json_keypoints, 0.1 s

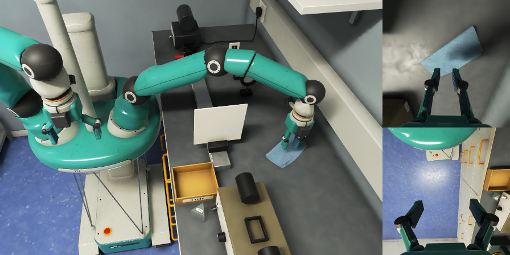R 368 51 269, 0 0 -100, 0 100 0, 96. L 319 706 66, 0 0 -100, 3 100 0, 27. Camera 872 263 823, -66 11 -74, 16 99 1
{"right": {"points": [367.8, 51.0, 388.9, 367.7, -7.0, 268.9, 367.7, 109.0, 268.9]}, "left": {"points": [319.3, 705.8, 186.0, 320.3, 729.5, 66.0, 318.7, 682.3, 66.0]}}

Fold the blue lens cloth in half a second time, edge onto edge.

{"right": {"points": [367.6, 51.0, 388.9, 367.5, -7.0, 268.9, 367.5, 109.0, 268.9]}, "left": {"points": [313.7, 712.9, 190.8, 307.4, 735.9, 70.8, 320.3, 690.4, 70.8]}}
